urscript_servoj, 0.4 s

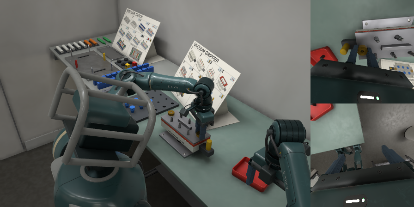R joints 125 59 -88 104 -63 115 -128, 375 -282 200, 0 0 -100, 0 -100 0, 110. L joints 112 26 -97 85 -71 94 41, 491 100 101, 1 0 -100, 30 95 0, 27. Torso joints 256. Base. Camera -160 -534 821, 48 69 -54, 82 -57 -1
servoj([2.1750, 1.0220, -1.5389, 1.8205, -1.0979, 2.0054, -2.2314]) # right
rq_move(0) # right
servoj([1.9550, 0.4491, -1.6861, 1.4767, -1.2373, 1.6493, 0.7138]) # left
rq_move(193) # left
set_torso([0.256])
set_base([0.000, 0.000, 0.0000])

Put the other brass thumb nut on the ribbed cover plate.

servoj([2.1752, 1.0209, -1.5389, 1.8199, -1.0973, 2.0061, -2.2306]) # right
servoj([1.8853, 0.4567, -1.5897, 1.4818, -1.3047, 1.7081, -0.2268]) # left
rq_move(215) # left
set_base([0.000, 0.000, 0.0001])
